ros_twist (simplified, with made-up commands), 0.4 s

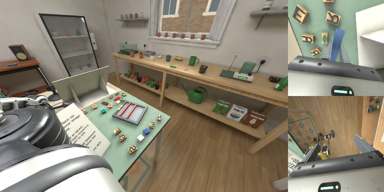R 312 -345 1241, 0 0 -100, 0 -100 0, 110. L 51 634 896, 0 0 -100, -19 -98 0, 23. Base. Head 40 36. Camera 107 56 1376, 62 52 -59, 64 -77 0

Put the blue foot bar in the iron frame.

right_twist: {linear: {x: 0.000, y: 0.000, z: 0.000}, angular: {x: 0.00, y: 0.00, z: 0.00}}
right_gripper: {position: 0.110}
left_twist: {linear: {x: 0.216, y: -0.033, z: 0.013}, angular: {x: 0.01, y: 0.02, z: -1.18}}
left_gripper: {position: 0.000}
cmd_vel: {linear: {x: 0.000, y: 0.000}, angular: {z: 0.000}}
head: {pan: 0.00, tilt: 0.00}
